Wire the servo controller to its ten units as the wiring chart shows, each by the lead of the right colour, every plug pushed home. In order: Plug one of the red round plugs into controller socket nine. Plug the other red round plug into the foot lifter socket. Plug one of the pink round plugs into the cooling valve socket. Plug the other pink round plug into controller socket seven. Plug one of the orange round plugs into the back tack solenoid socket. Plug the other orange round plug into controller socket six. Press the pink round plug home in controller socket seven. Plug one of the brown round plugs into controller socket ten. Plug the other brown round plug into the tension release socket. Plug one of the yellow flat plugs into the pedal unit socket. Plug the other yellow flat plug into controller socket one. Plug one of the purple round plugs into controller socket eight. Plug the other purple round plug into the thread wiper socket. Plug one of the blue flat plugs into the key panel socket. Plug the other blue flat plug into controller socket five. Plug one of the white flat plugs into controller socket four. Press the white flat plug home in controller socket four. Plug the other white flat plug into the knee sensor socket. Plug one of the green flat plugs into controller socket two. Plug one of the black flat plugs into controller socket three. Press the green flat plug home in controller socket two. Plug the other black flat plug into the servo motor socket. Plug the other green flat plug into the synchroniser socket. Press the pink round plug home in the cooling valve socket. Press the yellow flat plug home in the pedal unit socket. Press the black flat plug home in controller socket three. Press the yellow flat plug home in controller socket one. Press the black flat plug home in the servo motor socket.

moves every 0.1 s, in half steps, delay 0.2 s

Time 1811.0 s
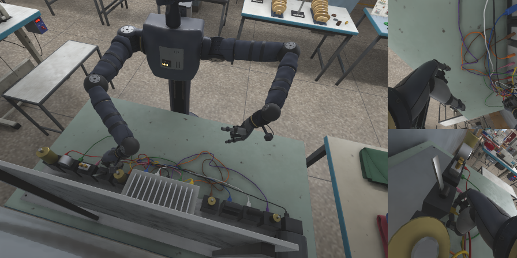C555 R418707336496599485404500528005t518533607i518560609m506545562r490542556l478541551e404639401 L547676365406534503466406501071t515512623i515395624m507457574r490460566l478461560e613614437

R493500484
R492500483500496500500
R494500486499494499500
R494500486
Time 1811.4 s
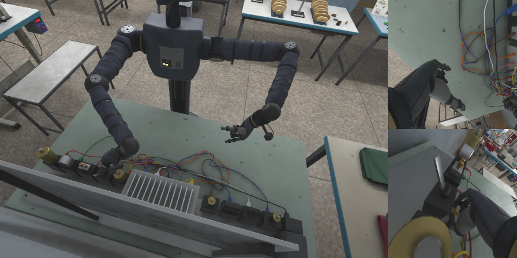C555 R418707335496599485403500526005t516533607i518561609m506545562r490542556l478541551e405639401 L547675366406533503467406501071t515512623i515395624m507457574r490460566l478461560e613614437

R494500486499496501500
R494500483
hold
hold
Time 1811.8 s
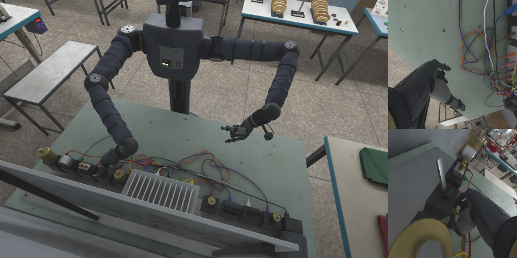C555 R418707335497599485403500523005t515533606i518561609m506545562r490542556l478541551e405639401 L547675366406533503467406501071t515512623i515395624m507457574r490460566l478461560e613614437

hold
R496500484
hold
hold
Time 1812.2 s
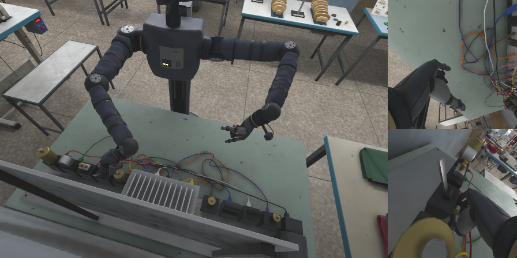C555 R418707334496599485403500523005t514533606i518561609m506545562r490542556l478541551e405639401 L547675366406533503467406501071t515512623i515395624m507457574r490460566l478461560e613614437

R496500484
hold
R494500483
hold
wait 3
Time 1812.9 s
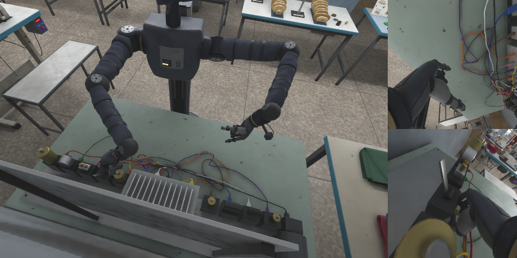C555 R417707334496599485403500523005t514533606i518561609m506545562r490542556l478541551e405639401 L547675366406533503467406501071t515512623i515395624m507457574r490460566l478461560e613614437

R494500483
hold
hold
hold
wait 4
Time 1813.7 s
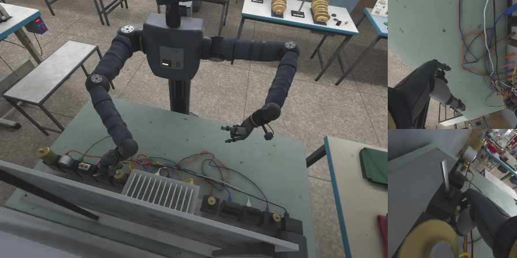C555 R417707333497599485403500523004t514534606i518560608m506545562r490542556l478541551e406639401 L547675366406533503467406501071t515512623i515395624m507457574r490460566l478461560e613614437

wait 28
R496500490
R497500494
R499500499
R500500503
R501500504
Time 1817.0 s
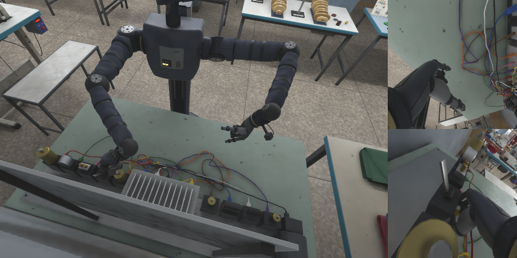C555 R417708333497599485403500523004t515534606i518560608m506545562r490542556l478541551e405639401 L547675365406534503467406501071t515512623i515395624m507457574r490460566l478461560e613614437

R501498507
R501498507
hold
hold
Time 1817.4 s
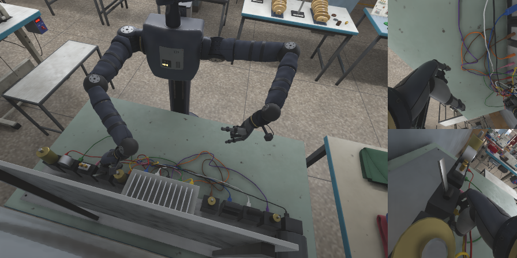C555 R418708334497599484403500523004t516534606i518560608m506545562r490542556l478541551e404639401 L547676365406534503466406501071t515512623i515395624m507457574r490460566l478461560e613614437

R501500504500500500500
hold
R500498503
hold
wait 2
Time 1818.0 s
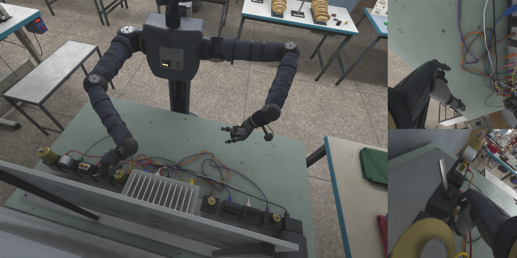C555 R418708334497599485403500523004t517534606i518559608m506545562r490542556l478541551e404639401 L547676365406534503466406501071t515512623i515395624m507457574r490460566l478461560e613614437

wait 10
R500498503
hold
hold
hold
Rt503519489r500501500
Rt503514493i503486491m500499503r500500502l500500501
Rt501503498i500498497m500499506r500498506l501498505
Rt501494500i499507499m500498508
Rt501492501i499508500m500500505r500499508l501498506
Rt500492501i499508500m500501504
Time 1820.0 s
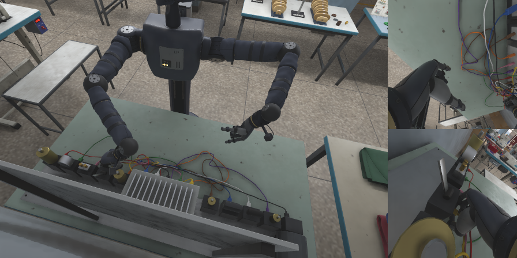C555 R418708334497599485403500523006t517532606i518562607m506544568r490541561l479540555e404639401 L547676365406534503466406501071t515512623i515395624m507457574r490460566l478461560e613614437

R499498499t500497500i500503500m500500504l500500503
Rt500500499r500500503
Ri500499500
hold
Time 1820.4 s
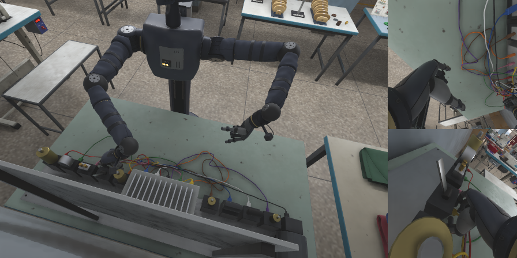C555 R418707334497599485403500523016t517525607i517569607m506544574r490540567l479539559e404639401 L547676365406534503466406501071t515512623i515395624m507457574r490460566l478461560e613614437

hold
R500498503
R500492503r500500499
R501486504
R501482507r500500498
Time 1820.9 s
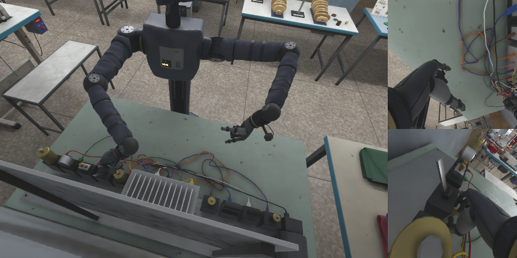C555 R418706334496599484403500523015t517526606i517568607m506543574r490540568l479539560e404638402 L547676365406534503466406501071t515512623i515395624m507457574r490460566l478461560e613614437

R501478510
R501472513
R504468516
R506464520
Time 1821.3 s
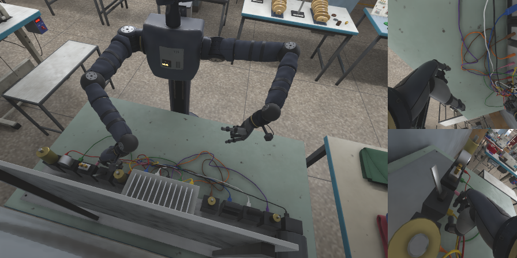C555 R418702336496599484403500523015t517526606i517568607m506543574r490540566l479539559e401635402 L547676365406534503467406501071t515512623i515395624m507457574r490460566l478461560e613614437

R508462528e482468507 Le500500500
R508464534e482460507
R508470534e486456508
R508474534e490456507
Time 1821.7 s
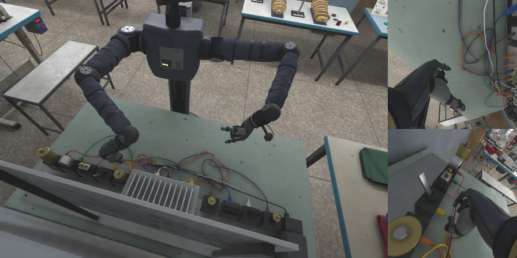C555 R420694342497599484403500523015t517526606i517568607m506543574r490540566l479539559e397629404 L547676365406533503467406501071t515512623i515395624m507457574r490460566l478461560e613614437

R507482530e490466507
R504488524e494474506
R503496514
hold
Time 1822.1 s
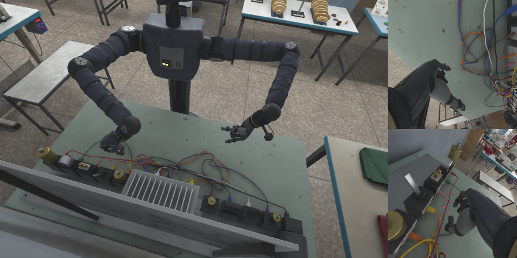C555 R421690348496599484403500523015t517526606i517568607m506543574r490540566l479539559e395621405 L547676365406534503467406501071t515512623i515395624m507457574r490460566l478461560e613614437

hold
hold
hold
hold
hold
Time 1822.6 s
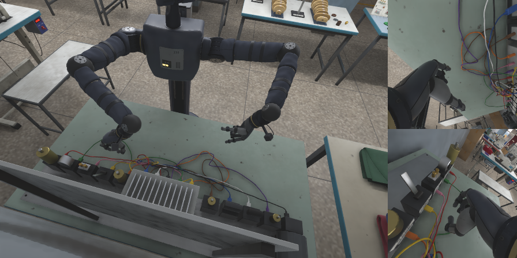C555 R421690349497599485403500523015t517526606i517568607m506543574r490540566l479539559e395621405 L547676365406534503466406501071t515512623i515395624m507457574r490460566l478461560e613614437

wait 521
R500498506t499495500i499505500 L506500500500498494500t500490501i500505501
R500496508t498487505i498513505e497484503 L511500503500496492500t500484501i500512502
R499490513t498485512i498520516e499476504 L518498507500492486500t500485498i500512501
R500486517t499480516i499523516e497476506 L525498509500490480500t500489492
R500484523t499474511i500521509e491482508 L531498509502488473500t501488483i500502497
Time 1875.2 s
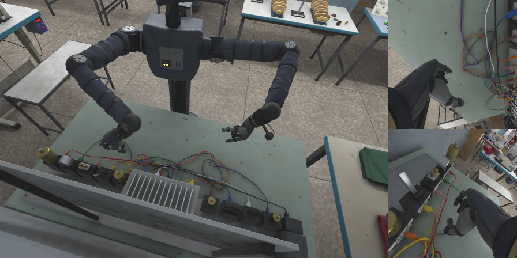C555 R421689350497599484403500523033t516514612i515582616m506544574r490540566l479539559e395618406 L549676365408539500461408500049t515497624i515408627m507457574r490460566l478461560e613613438

R501478524t501480504 L535498510502486470500t501491486i500506489
R501480524t500490500i500507499 L535500510502486470500t501489491i501511483
R503478523t500496499e493472510 L535498510502486470500t501489497i501510485
R503478523e499464510 L535498510502484467500i501509492
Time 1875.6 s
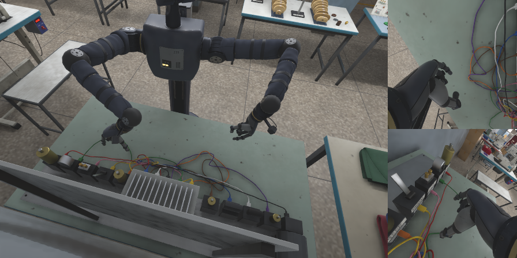C555 R421685355497599484403500523069t516489623i515604624m506544574r490540566l479539559e392614408 L557676367418557492443418494031t516483608i516419616m507457574r490460566l478461560e614611442

R503478523e496468510 L535498510502484467500t500495499i501510498
R501482521e493482510 L535498510502486467500t500497500i501506500
R498486518e491488508 L534498509502486467500t500497500i501505500
R499490513 L532498507500484469500t499503500i500501499
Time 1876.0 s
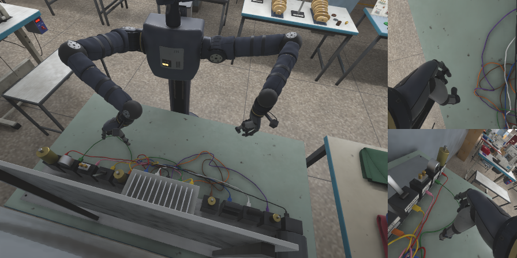C555 R422680360497599484403500523072t515487623i515605624m506544574r490540566l479539559e391608410 L565676369435574485427433486016t517474606i517430608m507457574r490460566l478461560e612604443

R501492507 L532498507502484470500t500502499i501505498m500500499r500500499l501500499
R501496504 L534500509503486469500t500499500i500503500m500499500r500500501l501500500
L534500509502486467500i500500501
L534500509500486469500t500497499i500502500r499500500l500500499
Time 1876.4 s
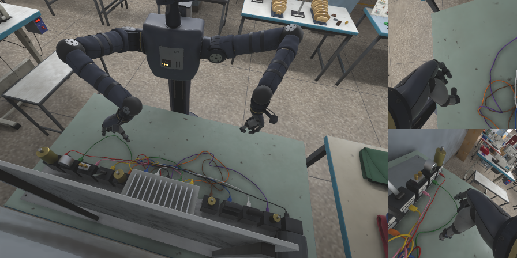C555 R422679362497599484403500523072t515487623i515605624m506544574r490540566l479539559e390607411 L573677371456587479416452477014t517475606i518435607m507457574r490460565l479461559e608596442

L534500509502484470500t501498500i500501500r499500500l500499500
L534500509502484470500t500499499i500503499
L534500509502486467500t500500501i500499500l500500501
L535500507502486467500
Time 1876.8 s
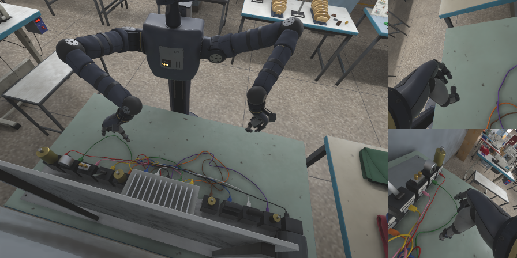C555 R422679362497599484403500523072t515487623i515605624m506544574r490540566l479539559e390607411 L582677372479595476410472466011t517472606i518436607m507456574r490460566l479461559e602589438

L532502507502486470500
L530502507500486475500
L524502507500488477500
L518500504502492484500
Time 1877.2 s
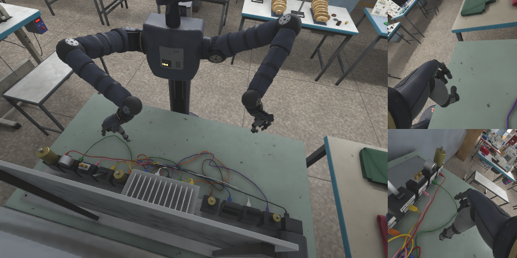C555 R422679362497599485403500523072t515487623i515605624m506544574r490540566l479539559e390607411 L590677374503597476410492457012t517472607i518434607m507456574r490460566l479461560e596584432

R500500500 L513500501501496490500
L506500500500498494500
hold
hold
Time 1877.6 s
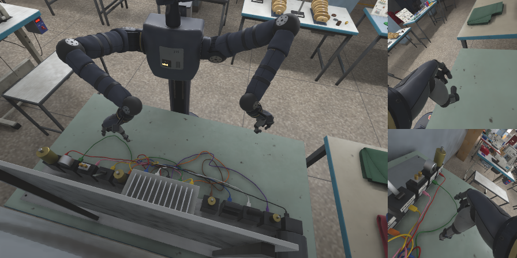C555 R422679362497599484403500523072t515487623i515605624m506544574r490540566l479539559e390607410 L593678374512597477412500453012t517472607i518434607m507456574r490460566l479461560e593583429

hold
B500500494
B500500483
B500500469
R496500501 L496498499 B500500458
